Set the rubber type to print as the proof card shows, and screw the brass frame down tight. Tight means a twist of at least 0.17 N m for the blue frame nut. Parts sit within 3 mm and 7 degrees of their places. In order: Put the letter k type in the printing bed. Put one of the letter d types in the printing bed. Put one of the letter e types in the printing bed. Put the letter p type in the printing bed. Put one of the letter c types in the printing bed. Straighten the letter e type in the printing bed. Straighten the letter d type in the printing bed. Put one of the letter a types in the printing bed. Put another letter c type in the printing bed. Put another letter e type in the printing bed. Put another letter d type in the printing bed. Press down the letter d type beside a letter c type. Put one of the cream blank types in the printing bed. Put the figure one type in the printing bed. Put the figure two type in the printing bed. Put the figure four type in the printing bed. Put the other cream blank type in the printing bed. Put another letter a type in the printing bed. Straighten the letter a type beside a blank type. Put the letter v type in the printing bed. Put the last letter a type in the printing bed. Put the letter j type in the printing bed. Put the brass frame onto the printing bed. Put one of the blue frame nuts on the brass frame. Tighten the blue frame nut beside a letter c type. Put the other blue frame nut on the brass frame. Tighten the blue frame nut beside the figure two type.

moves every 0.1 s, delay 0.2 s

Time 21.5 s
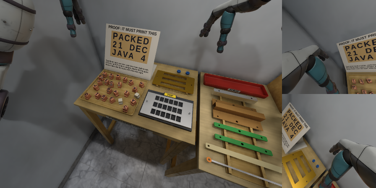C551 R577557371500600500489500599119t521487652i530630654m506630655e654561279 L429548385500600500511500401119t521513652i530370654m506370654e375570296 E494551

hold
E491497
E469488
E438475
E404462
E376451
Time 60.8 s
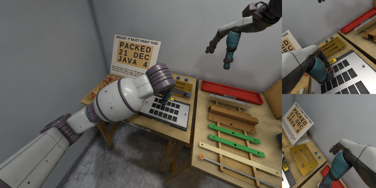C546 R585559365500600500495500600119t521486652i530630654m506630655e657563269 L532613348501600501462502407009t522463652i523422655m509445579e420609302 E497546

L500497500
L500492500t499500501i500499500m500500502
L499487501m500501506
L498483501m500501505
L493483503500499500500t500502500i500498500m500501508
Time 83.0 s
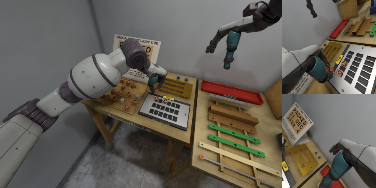C546 R585559365500600500495500600119t521486652i530630654m506630655e657563269 L520602358500600500421500438004t521459653i524424654m509445579e399590306 E497546

L508500490500481500500
L509500489500481501500
L508501490501482501500e517502506
L508502491501483501500
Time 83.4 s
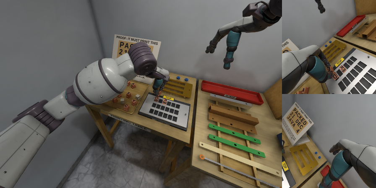C546 R585559365500600500495500600119t521486652i530630654m506630655e657563269 L524602354501600499442500419004t521459653i524424654m509445579e404593307 E497546

L506503492500485501500t503488496m500499500
L505504493500489501500
L503504496500493501500
L501504498
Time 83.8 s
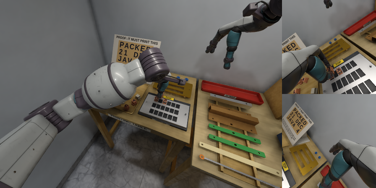C546 R585559365500600500495500600119t521486652i530630654m506630655e657563269 L526603351501600500462500407004t522459653i524424654m509445579e411594308 E497546

hold
hold
L500500500
hold
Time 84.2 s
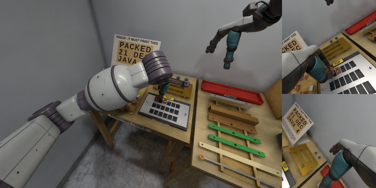C546 R585559365500600500495500600119t521486652i530630654m506630655e657563269 L527604350500600500466500406004t522459652i524424654m509444579e413596308 E497546

hold
L500501501500499500500
L500503501
L499507500
L499510500
L499511500
L500510500500499500500
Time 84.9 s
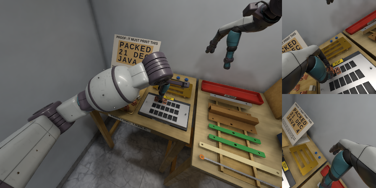C546 R585559365500600500495500600119t521486652i530630654m506630655e657563269 L527605350500600500467500406004t522459652i524424654m509444579e413596308 E497546

L500507500
L500504500
hold
hold
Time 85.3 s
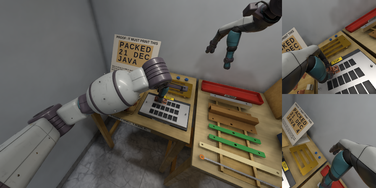C546 R585559365500600500495500600119t521486652i530630654m506630655e657563269 L527609350500600500468500405004t522459652i524424654m509444579e412598306 E497546

hold
L500500500
L500501500
L500502500
L500503500
hold
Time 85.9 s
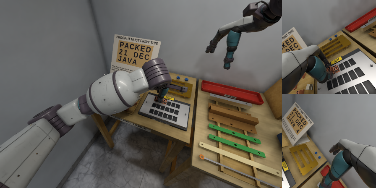C546 R585559365500600500495500600119t521486652i530630654m506630655e657563269 L527610350500600500468500405004t522459652i524424654m509444579e412599306 E497546

L500502500
L500503500
hold
Lt501489497i502513496
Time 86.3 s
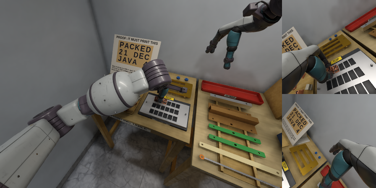C546 R585559365500600500495500600119t521486652i530630654m506630655e657563269 L527611350500600500468500405004t522458652i524424654m509444579e412599306 E497546

hold
hold
L500501500
L500502500
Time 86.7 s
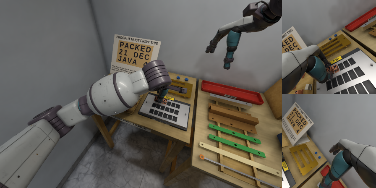C546 R585559365500600500495500600119t521486652i530630654m506630655e657563269 L527611350500600500468500405004t522459652i524424654m509444579e412599306 E497546

L500503500
L500503500
hold
L499502500
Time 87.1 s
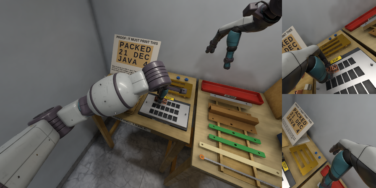C546 R585559365500600500495500600119t521486652i530630654m506630655e657563269 L527612350500600500468500405004t522459652i524424654m509444579e412600305 E497546

hold
L500503499
hold
L500502500
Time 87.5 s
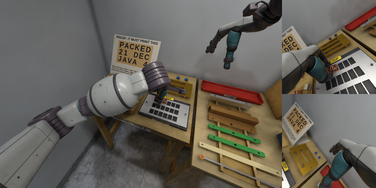C546 R585559365500600500495500600119t521486652i530630654m506630655e657563269 L527613350500600500468500405004t522459652i524424654m509444579e412600305 E497546

L500500500
L500501499
L500500499
L499499500
L498500500
L499501500
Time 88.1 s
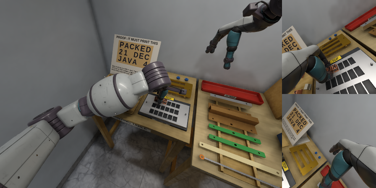C546 R585559365500600500495500600119t521486652i530630654m506630655e657563269 L527612350500600500468500405004t522459652i524424654m509444579e412600305 E497546

L499502500
L500503500
hold
hold
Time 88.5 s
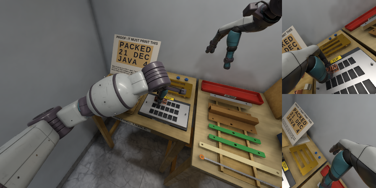C546 R585559365500600500495500600119t521486652i530630654m506630655e657563269 L526613350500600500468500405004t522459652i524424654m509444579e412600305 E497546

hold
L500503500
hold
L500501501
hold
L501501501
L502500501
